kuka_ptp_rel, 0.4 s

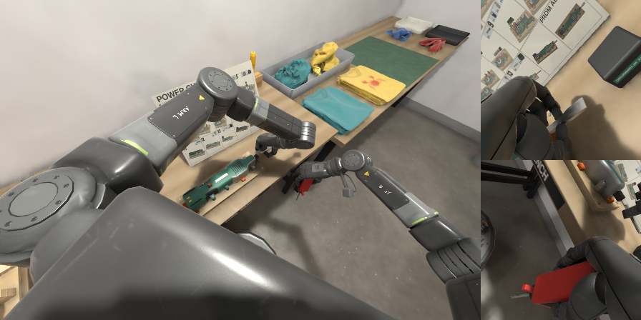R joints 51 31 -71 79 -89 62 112, 432 -87 -26, 2 -2 -100, -19 98 -2, 34, tips 5 20 124, 22 66 126, 5 71 127, -13 60 122, -28 61 108. L joints 83 6 -117 73 74 -101 133, 460 121 33, -24 17 -96, -40 -92 -6, 0, tips 18 -36 106, 19 -55 108, 7 -45 62, -10 -43 56, -22 -42 50. Torso joints 394. Base. Head 26 57. Camera 56 29 612, 48 24 -84, 43 -90 0

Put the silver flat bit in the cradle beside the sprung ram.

R: GRIP(18.5)
L: PTP_REL {A1 0.13, A2 1.60, A3 0.71, A4 2.69, A5 -0.37, A6 0.60, A7 3.28}
L: GRIP(0.4)
